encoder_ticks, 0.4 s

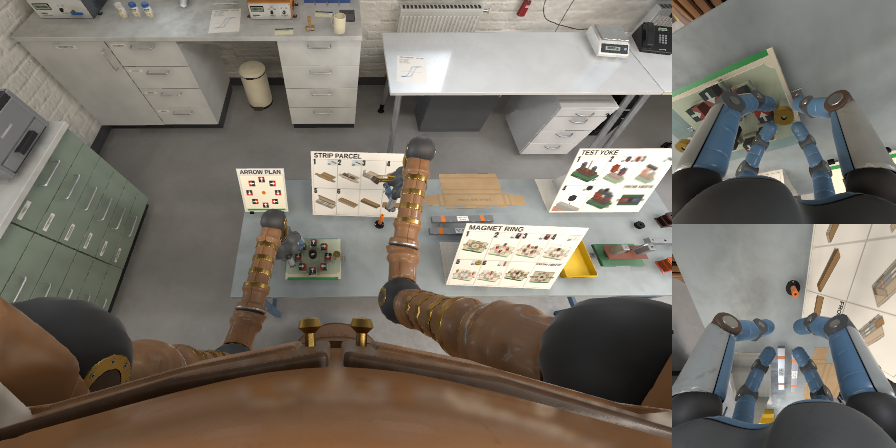R joints -41 18 51 96 -14 -106 32, 626 -237 236, 0 0 -100, 71 -71 0, 46, tips 0 -32 179, 32 0 179, 0 33 179, -32 0 179. L joints -8 -6 2 93 0 -88 -59, 487 194 68, -1 0 -100, -41 91 0, 41, tips 0 30 179, 30 0 179, 0 -31 179, -30 0 179. Torso joints 742. Base. Head 0 63. Camera 99 0 1106, 45 0 -89, 0 -100 0
1578,2252,2633,3136,1886,837,2415,46,0,-32,179,32,0,179,0,33,179,-32,0,179,1955,1983,2065,3111,2052,1048,1376,41,0,30,179,30,0,179,0,-31,179,-30,0,179,742,0,0,2048,2047,2765

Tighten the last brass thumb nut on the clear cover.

1577,2252,2633,3136,1887,837,2415,46,0,-32,178,32,0,179,0,32,178,-32,0,179,1984,1983,2040,3111,2050,1050,1867,42,0,30,178,30,0,179,0,-32,178,-30,0,179,742,0,0,2048,2047,2765
